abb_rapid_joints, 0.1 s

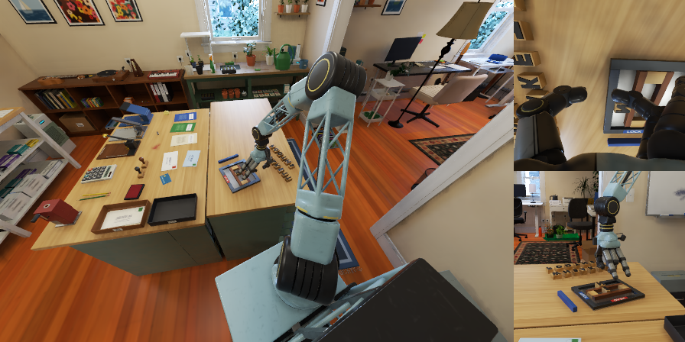R joints 43 44 33 108 -33 39 -83, 663 -185 55, -1 4 -100, -5 100 4, 38, tips 0 -32 158, 30 125 157, 0 30 160, -30 123 159. Torso joints 556. Camera 11 167 846, 60 -31 -74, -45 -89 0
MoveAbsJ [42.7,44.0,32.6,107.9,-33.1,38.8,-83.4], vmax, fine, tool0;
g_MoveTo 38.5;
Set_thumb [0.0,-31.9,158.1];
Set_index [30.3,124.5,157.0];
Set_middle [0.0,29.8,160.3];
Set_ring [-30.3,122.7,158.8];
Set_torso [555.5];

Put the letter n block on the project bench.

MoveAbsJ [38.4,45.8,32.7,104.6,-32.4,40.2,-80.9], vmax, fine, tool0;
g_MoveTo 38.7;
Set_thumb [0.0,-31.7,158.1];
Set_index [30.3,124.3,157.2];
Set_middle [0.0,30.3,160.2];
Set_ring [-30.3,125.2,156.4];
